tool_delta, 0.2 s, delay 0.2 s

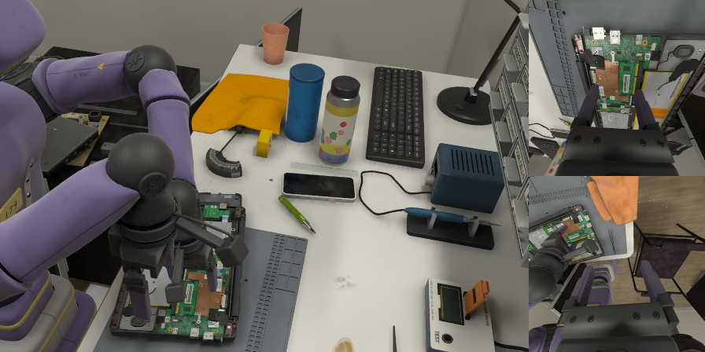R -100 518 408, 0 100 0, -20 0 -98, 68. L -74 714 566, 12 99 0, -98 12 16, 51. Camera 786, 4 65 76, 100 -6 0

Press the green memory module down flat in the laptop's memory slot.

R500500500500500500500 L500497456487502500517
